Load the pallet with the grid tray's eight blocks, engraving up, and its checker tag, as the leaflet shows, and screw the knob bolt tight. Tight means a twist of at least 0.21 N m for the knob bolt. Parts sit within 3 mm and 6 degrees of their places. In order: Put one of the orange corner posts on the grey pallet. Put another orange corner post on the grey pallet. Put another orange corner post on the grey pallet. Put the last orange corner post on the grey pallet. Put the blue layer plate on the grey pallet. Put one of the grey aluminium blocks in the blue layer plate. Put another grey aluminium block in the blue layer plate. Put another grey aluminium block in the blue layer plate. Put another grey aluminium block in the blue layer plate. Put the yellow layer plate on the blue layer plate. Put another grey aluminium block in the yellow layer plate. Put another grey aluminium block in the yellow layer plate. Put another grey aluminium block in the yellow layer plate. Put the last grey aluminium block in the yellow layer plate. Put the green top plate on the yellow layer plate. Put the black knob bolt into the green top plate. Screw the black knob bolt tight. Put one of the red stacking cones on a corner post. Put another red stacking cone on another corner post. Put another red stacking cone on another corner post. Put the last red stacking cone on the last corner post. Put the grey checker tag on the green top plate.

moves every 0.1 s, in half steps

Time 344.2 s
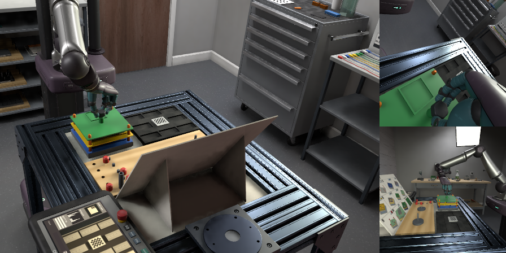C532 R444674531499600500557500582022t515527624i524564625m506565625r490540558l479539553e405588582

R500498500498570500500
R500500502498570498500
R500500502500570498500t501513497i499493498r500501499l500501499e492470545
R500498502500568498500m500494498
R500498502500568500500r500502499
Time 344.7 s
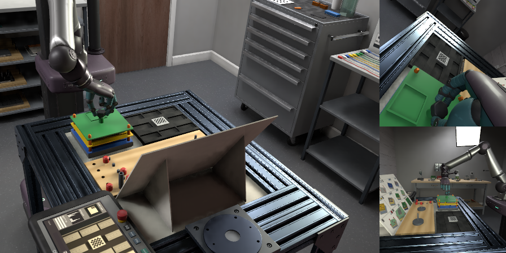C532 R444674532500600500589500546022t515527624i524564625m506564625r490542556l478541551e402582591

R500500502500570500500t501514496l500501500
R500500502498570500500
R500500502498570500500
R498498502498568500500
R500498500500568500500
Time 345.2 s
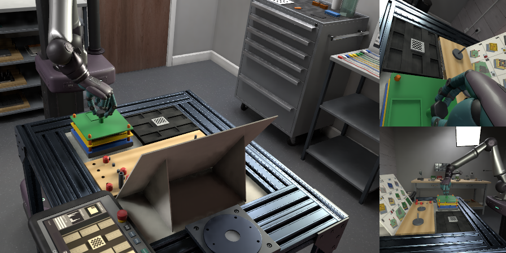C532 R444674532500600500600500504022t515527624i524564625m506564625r490543556l478542551e401577601

R500498500500568500500
R500500500500570500500
R500500502498570500500
R500500502498570500500
R500500502498570500500
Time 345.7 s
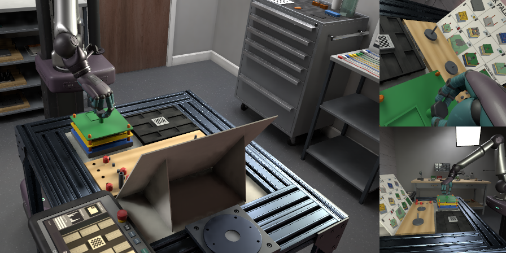C532 R444674531500600500590500457022t514527624i524563625m506564625r490543556l478542551e401573612

R500500502500568500500
R498500502500568500500t503514497
R500502502500568500500
R500502502498568500500
R500502502498566500500
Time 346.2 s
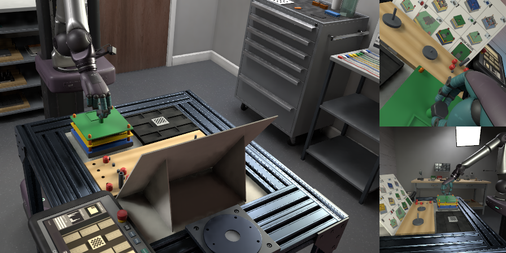C532 R444675531500600501556501417022t515527624i524564625m506564625r490543556l478542551e403572620

R500502502500566500500
R500502502500564500500
R500502502500566500500e581514540
R500502500500566502500
R500500500500568502500
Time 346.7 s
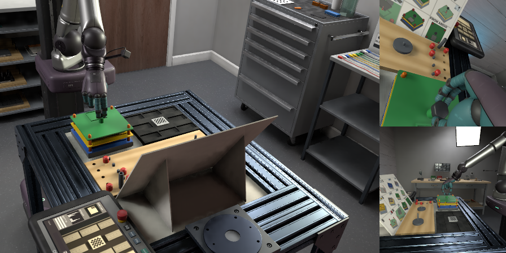C532 R444675531501600501514501401022t514528624i524564625m506565625r490543556l478542551e414573627

R498500500499570504500t504514496
R498500500497570504500
R500500502498570502500
R500500502498570502500
R500500500500570502500
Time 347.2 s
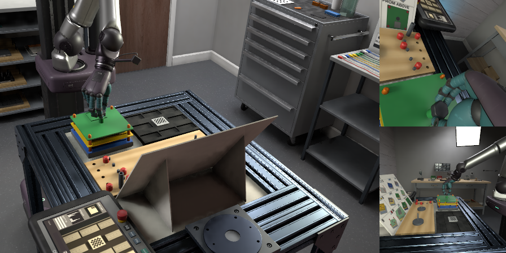C532 R444675531501600500466500406022t515528624i524564625m506565625r490543556l478542551e435581635

R498498500502570502500
R500498500502570502500
R500498500500570500500
R500500500500570500500
R498500502500570500500
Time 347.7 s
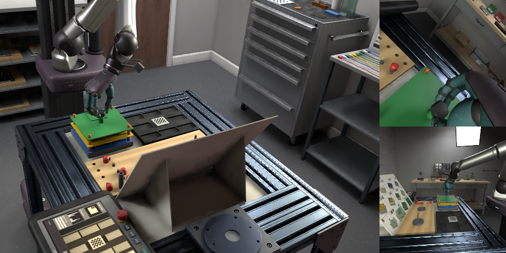C532 R444674531501600499426500432022t515528624i524564625m506565625r490543556l478542551e451592635

R498500502502570500500
R498500502502570500500
R498500500502570500500
R498500502502570500500
R498500500502570500500
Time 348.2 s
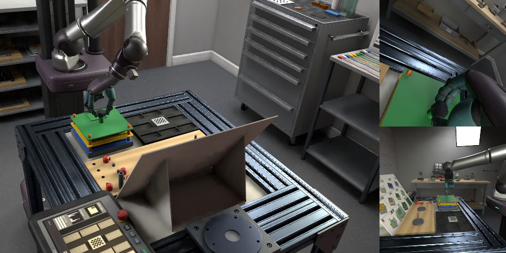C532 R444674531500600499403500475022t515528624i524564625m506565625r490543556l478542551e460602627

R498500500502570500500
R498500502502570500500
R498500502502570500500t504513497i498492498m500492497
R498500502502570498500
R498500502502570498500
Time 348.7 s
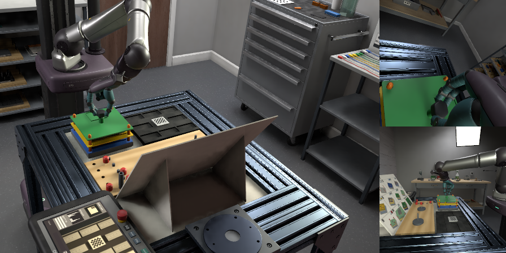C532 R444674531500600499402500518022t516528624i524564625m506565625r490543556l478542551e464610616

R498500502502564498500
R496500501502558498500
R496500501502544498500
R496500501502532498500t501513497m500493498
hold
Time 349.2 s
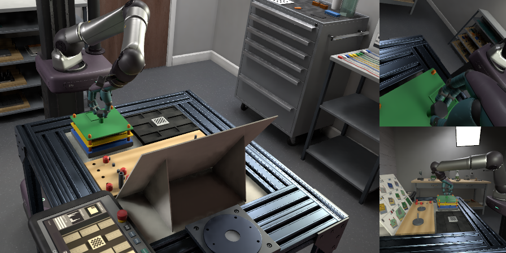C532 R444674531500600499417501556022t517528624i524564625m506564625r490543556l478542551e463614606

hold
hold
R498500502502502500500
hold
hold
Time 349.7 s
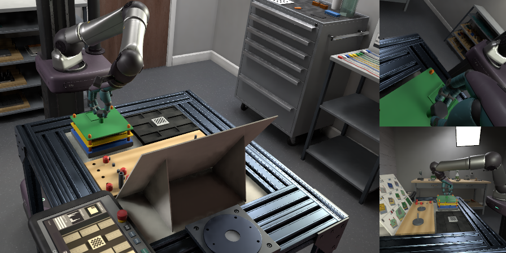C532 R444674531500600500420500559022t516527624i524564625m506564625r490543556l478542551e463614605

hold
Rt501511497i499495498m500496498
Rt500504499i500498499m500499499
Rt500499500i500501500m500501500
Rt500497500i500503500m500503500
Rt500495500i500505500m500505500
Rt499484500i500518500m500518500r500498503l501498502
Rt499487500i500515500m500515500r500497504l500499503
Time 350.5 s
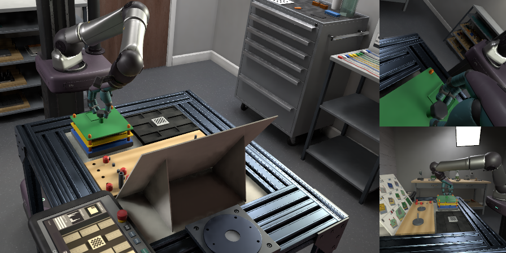C532 R444675532500600500420500560035t516521625i524571625m506571625r490543557l478542551e463614605

Rt499491500r500498506l501498506
Rr500499503
Rr500500502l500499502
R498498500500494500500r500500502l500500502
R498498500500468500500t500501500
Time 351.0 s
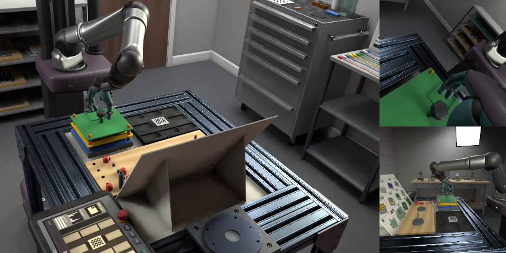C532 R444675531500600500420500560055t515512625i524582625m506582625r490540562l478539557e463614605

R498498500500436500500r500500502
R498498500500412500500r500500502l500500502
R498498500500400500500r500500502e499460589
R498498500500396500500r500500502
R498498500498396500500
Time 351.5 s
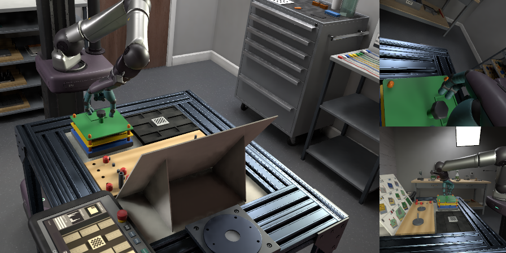C532 R444675531500600500400500509055t515512625i524582625m506582625r490540565l478539560e463608618

R498498500498396500500
R498498500498394502500
R498498502498394502500
R498498502498394502500
R498500502500396500500
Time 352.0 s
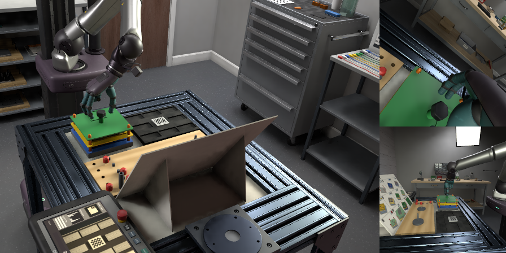C532 R444674531500600500420500440055t515512625i524582625m506582625r490540566l478539560e453594633

R498500502500396500500
R500500502498396500500
R500500502498396500500
R500500502498398500500
R500500502498404498500
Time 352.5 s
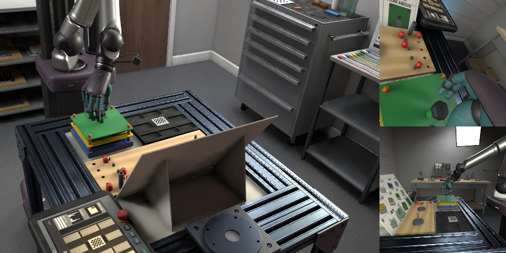C532 R444675531499600501479501402055t515512625i524582625m506582625r490540566l478539560e430578633

R500496502498414498500
R500494502498424498500
R498492502498432500500
R498492502498436500500
R496494499498436498500
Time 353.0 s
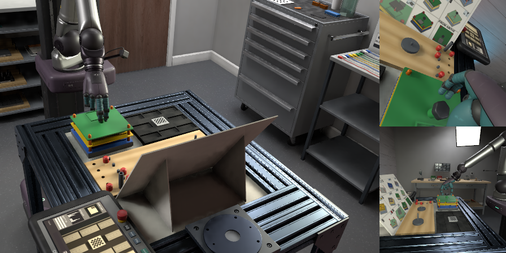C532 R444675532499600501529501404055t515512625i524582625m506582625r490540566l478539560e408572624

R496496499498436498500
R498496500498432498500
R500496500498422498500e475506460
R500496500498408498500
R500496500498400498500
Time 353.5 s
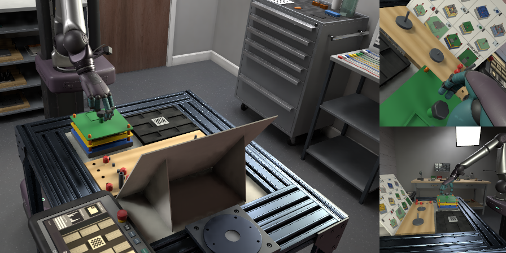C532 R444675532499600501574501433055t515512625i524582625m506582625r490540566l478539560e401572616

R500496500498396498500
R498496502500394498500
R496498501500394498500
R494498501500394498500
R496500501500396498500
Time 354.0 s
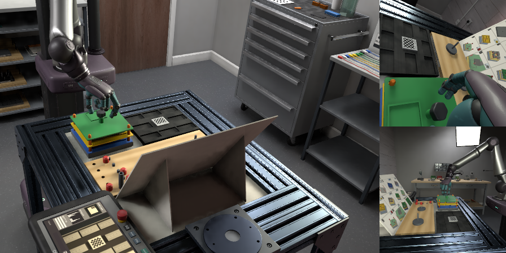C532 R445674532500600499600500499055t515512625i524582625m506582625r490540566l478539560e400577602

R496500501502396500500
R496500501502396500500
R496500501502396500500
R496500501500396500500e526546433
R498500502500396502500
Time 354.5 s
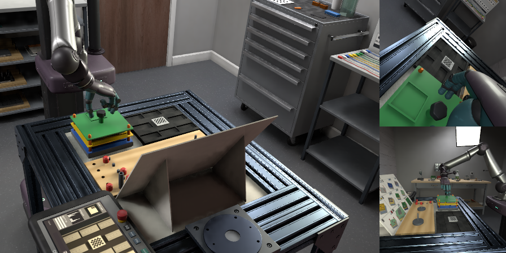C532 R444674532501600500575500566055t515512625i524582625m506582625r490540566l478539560e402585586

R498500502500398502500
R498500502502406502500
R498500502502416500500
R500500502502436500500
R500500502500456500500
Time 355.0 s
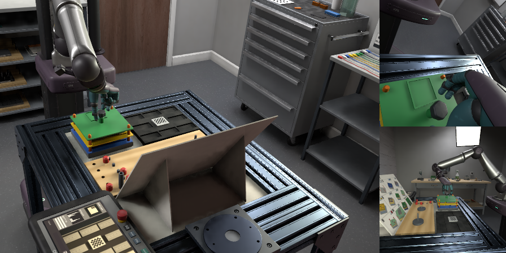C532 R444675532500600500522500598055t515512625i524582625m506582625r490540566l478539560e407592578

R500500500500476502500
hold
hold
hold
R498498502t500501500i500499500m500499500
Rt500505500i500495500m500495500
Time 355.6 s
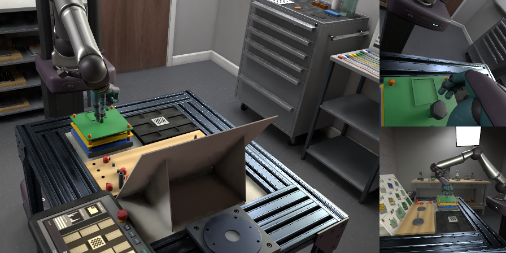C532 R444675532500600500511500599054t515512625i524581625m506582625r490540566l478539560e409593577

hold
Ri500495500m500495500
Rt500504500i500495500m501495500
Rt500504500m501495500
Rt500504500i500496500m500495500
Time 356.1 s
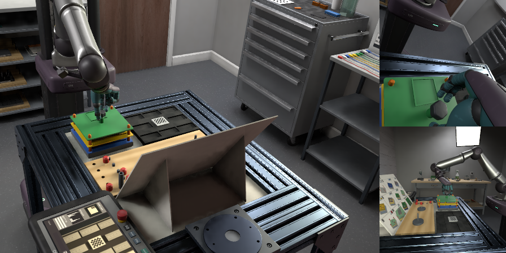C532 R444675532499600500512500599042t515518625i524575625m506575625r490540566l478539560e409593578

Rt500504500i500496500m500495500
Rt500505500i500496500m500495500
Rt500505500i500496500m500495500
Rt500505500i500496500m500495500
Rt500505500i500496500m500495500
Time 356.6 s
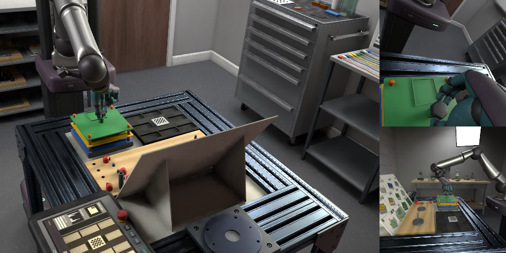C532 R444675532499600500512500599028t515525625i524568625m506566625r490540566l478539560e409593578

Rt500501500i500496500m500495500
Ri500496501m500499500
Ri500496500
R498500502500514500500t500507499i500499500m500497499
R498500500500534500500t501512497i499498498m500495498r500500498l501500498
R498500500500552500500t501514497i499497499m500494498r500500497
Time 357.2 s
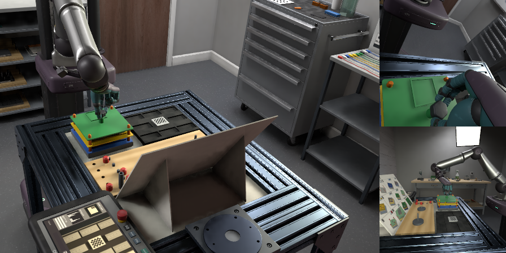C532 R444675532499600500518500598024t514526625i524565626m507564626r490540566l478539559e408593578

R498498502500564498500i499496499m499493498l501500497
R498498502498568498500i499495499r500500497
R497498504498570498500t502513497r500500497l500500498
R497498504500570500500t502515496i499494498m500492497l500500498e485470534
R498498502500570500500t502512497i500496499m500494498r500500497l500500498
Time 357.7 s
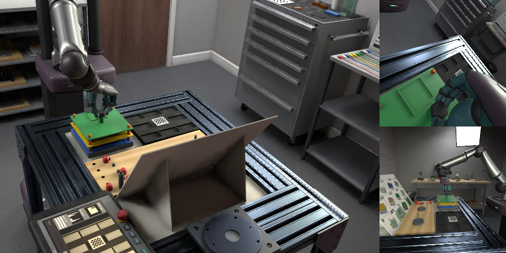C532 R444675532500600500560500580022t514527625i523564625m506564626r490540561l479540556e403588583

R498498502500570500500t503513497i500495499l500501498
R498498502500570500500t503515496m500492497r500501497l500501498
R497498504500570500500t503517496i499494498l500501498
R497498504500568500500r500501498l500501498
R497498504498568500500r500501498l500501498
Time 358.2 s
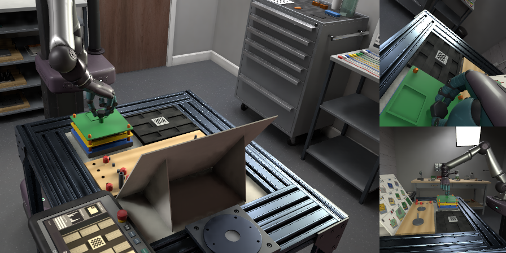C532 R444675531500600500590500543022t514527625i524564625m506564626r490541558l478541553e401582591

R498498502498570500500
R500498502498570500500
R500498502500570498500t504516495r499502499
R500498502500568498500
R500498502500568500500
